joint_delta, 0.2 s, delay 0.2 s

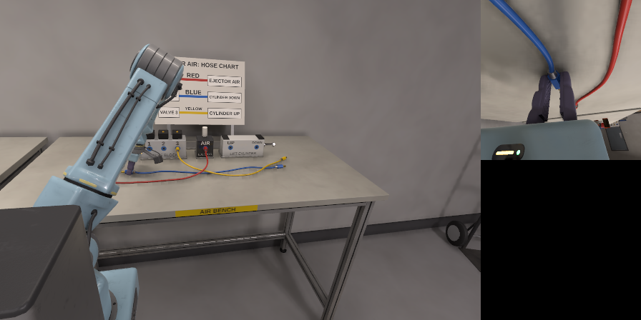R joints 40 44 43 103 -33 50 -87, 569 -46 16, 3 26 -96, -99 13 0, 14. Torso joints 472. Base. Camera -322 -207 472, 88 -25 -42, -23 -97 8

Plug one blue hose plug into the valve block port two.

R494438470507565474648486
